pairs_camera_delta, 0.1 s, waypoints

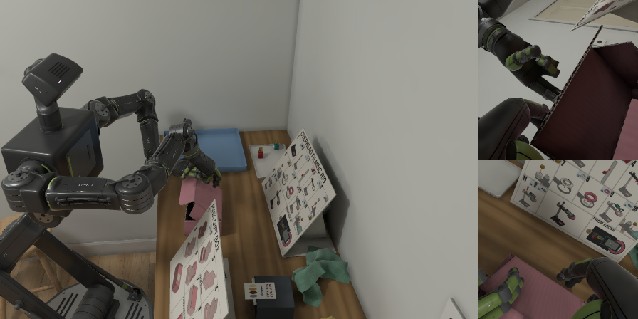R -140 72 1601, -28 73 62, 96 21 20, 96, tips 15 -10 124, 24 103 125, 6 103 125, -10 40 66, -21 39 60. L -134 76 1714, 92 37 11, -23 28 93, 62, tips 15 -8 124, 24 -86 126, 6 -85 125, -10 -41 66, -21 -39 60. Base. Camera 1142, 3 -83 -56

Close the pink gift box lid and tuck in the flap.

R: position x=+0 y=+14 z=+20 rotation rx=+0.6 ry=-0.1 rz=+2.9 thumb thumb_x=+0 thumb_y=+0 thumb_z=+0 index index_x=+0 index_y=+0 index_z=+0 middle middle_x=+0 middle_y=+0 middle_z=+0 ring ring_x=+0 ring_y=+1 ring_z=-2 little little_x=+0 little_y=-1 little_z=+0 | L: position x=+0 y=+0 z=+0 rotation rx=-0.3 ry=+0.3 rz=+0.1 grip=+1 thumb thumb_x=+1 thumb_y=+0 thumb_z=+0 index index_x=+0 index_y=+2 index_z=-1 middle middle_x=+0 middle_y=+0 middle_z=+0 ring ring_x=+0 ring_y=+1 ring_z=+0 little little_x=+0 little_y=+0 little_z=+0 | base forward=+0 left=+0 turn_left=+0.0
